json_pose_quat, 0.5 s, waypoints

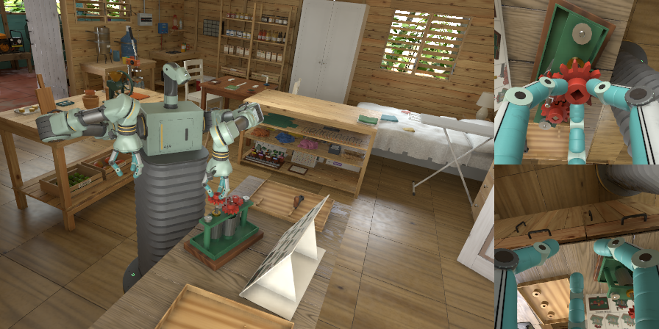R 408 -284 326, 1 0 -100, 7 100 0, 46, tips 0 -31 147, 27 15 147, -27 16 146. L 555 1 259, -1 0 -100, -31 -95 0, 24, tips 0 21 146, 17 -10 146, -16 -9 146. Base. Camera 1514 -505 910, -76 49 -43, 50 86 10
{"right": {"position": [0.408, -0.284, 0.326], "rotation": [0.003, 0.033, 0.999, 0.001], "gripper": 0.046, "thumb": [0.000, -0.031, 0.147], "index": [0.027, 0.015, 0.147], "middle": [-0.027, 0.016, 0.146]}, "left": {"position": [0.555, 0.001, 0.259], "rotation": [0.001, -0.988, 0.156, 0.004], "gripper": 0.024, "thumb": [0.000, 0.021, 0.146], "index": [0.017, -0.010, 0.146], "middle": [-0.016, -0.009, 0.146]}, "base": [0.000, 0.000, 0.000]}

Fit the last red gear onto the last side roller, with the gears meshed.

{"right": {"position": [0.408, -0.282, 0.327], "rotation": [0.002, 0.033, 0.999, 0.001], "index": [0.027, 0.015, 0.146]}, "left": {"position": [0.556, -0.001, 0.245], "rotation": [-0.004, -0.987, 0.159, 0.001], "gripper": 0.009, "thumb": [0.000, 0.005, 0.139], "index": [-0.002, 0.004, 0.135], "middle": [0.002, 0.001, 0.136]}}
